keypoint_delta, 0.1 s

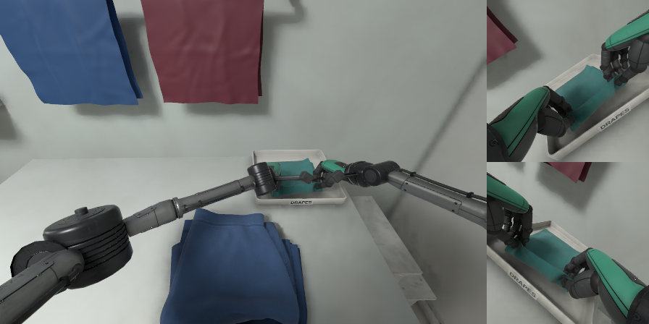R 243 490 512, -22 96 18, -23 -23 95, 0, tips 17 43 123, 22 58 125, 4 57 125, -12 51 120, -28 54 109. L 103 490 500, 20 96 19, -11 22 -97, 0, tips 16 -44 122, 21 -57 126, 4 -53 124, -12 -49 121, -27 -51 109. Base. Head 6 31. Camera 532, -1 61 79, 100 1 0

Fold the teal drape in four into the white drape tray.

R500505494502500512503498512t501522489i499485494m500492496r500500500 L500506495500498512500496512t502479489i499518493m501506497r500500500l500500500 B500500500
